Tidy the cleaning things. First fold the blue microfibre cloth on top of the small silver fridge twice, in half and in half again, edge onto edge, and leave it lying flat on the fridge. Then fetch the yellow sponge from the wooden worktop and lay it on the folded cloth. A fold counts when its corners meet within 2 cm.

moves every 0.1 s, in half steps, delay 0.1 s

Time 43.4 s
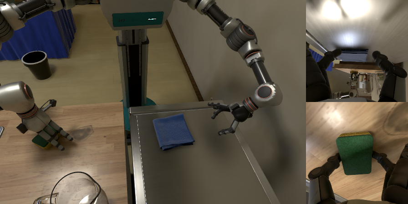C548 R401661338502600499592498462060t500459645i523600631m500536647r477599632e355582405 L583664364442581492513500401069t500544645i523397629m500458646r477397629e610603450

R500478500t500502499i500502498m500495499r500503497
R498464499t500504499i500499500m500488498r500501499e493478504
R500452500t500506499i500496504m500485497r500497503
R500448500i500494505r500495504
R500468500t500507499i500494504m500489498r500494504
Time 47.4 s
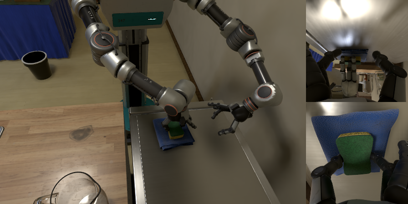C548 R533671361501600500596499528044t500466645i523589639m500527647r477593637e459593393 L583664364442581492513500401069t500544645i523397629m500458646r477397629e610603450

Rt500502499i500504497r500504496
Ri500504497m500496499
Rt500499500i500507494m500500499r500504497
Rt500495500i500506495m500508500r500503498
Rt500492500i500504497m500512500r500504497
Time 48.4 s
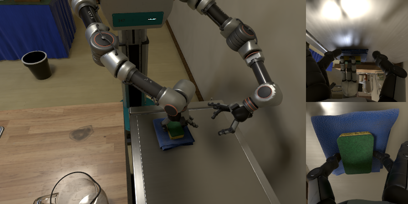C548 R533670361502600500596498528071t500455645i523596635m500544647r477600632e458593393 L583664364442581492513500401069t500544645i523397629m500458646r477397629e610603450

R500476500t500493500i500504496m500506500
R499454502i500504496
R497430505501500498500r500501499
R488414505
R466416512
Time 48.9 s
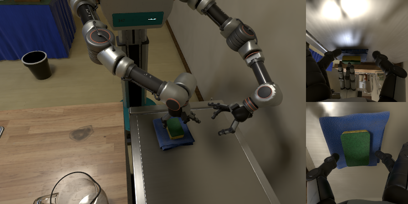C548 R533661362502600500596498528082t500449645i523598633m500549647r477603629e455588390 L583664364442581492513500401069t500544645i523397629m500458646r477397629e610603450

R441426520m500501500
R426440524
R417454526
R415466525
R421476525
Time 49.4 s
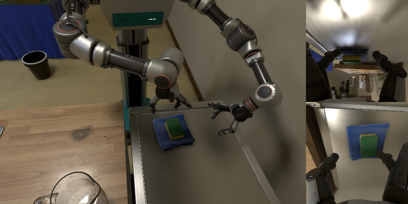C548 R517642367503600499596497528083t500449645i523598633m500550647r477603629e434578382 L583664364442581492513500401069t500544645i523397629m500458646r477397629e610603450

R439486519
R459494514
R480498507
hold
R500502500
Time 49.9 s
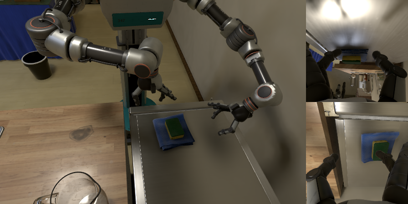C548 R502638371503600500596497528084t500449645i523598633m500550647r477603629e418576380 L583664364442581492513500401069t500544645i523397629m500458646r477397629e610603450

R500502500
hold
hold
hold
hold
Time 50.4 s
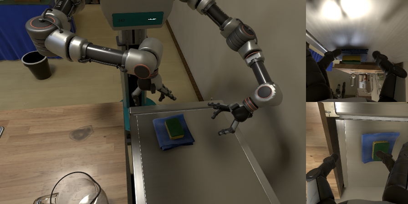C548 R502638371502600500596498528084t500449645i523598633m500550647r477603629e419576380 L583664364442581492513500401069t500544645i523397629m500458646r477397629e610603450

hold
hold
hold
hold
hold
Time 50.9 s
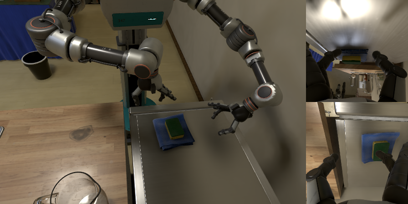C548 R502638371502600500596498528084t500449645i523598633m500550647r477603629e419576380 L583664364442581492513500401069t500544645i523397629m500458646r477397629e610603450

done
